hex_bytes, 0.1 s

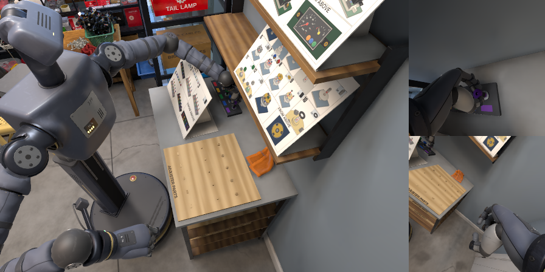R -177 730 164, 0 100 1, 93 0 38, 11, tips 17 28 107, 17 66 108, 6 43 74, -10 40 66, -21 39 60. L 162 1015 959, -11 99 -9, -73 -14 -67, 17, tips 16 -32 123, 24 -63 124, 5 -66 125, -10 -40 63, -21 -39 56. Base. Camera 1082, -1 81 58, 100 1 0

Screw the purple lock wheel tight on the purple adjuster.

800800800800800800E0F8008008008008008008008008008008008008008008008038028067FE7B0A55F827FD81D8108008008008008008008008008007FC7F97F1800800800
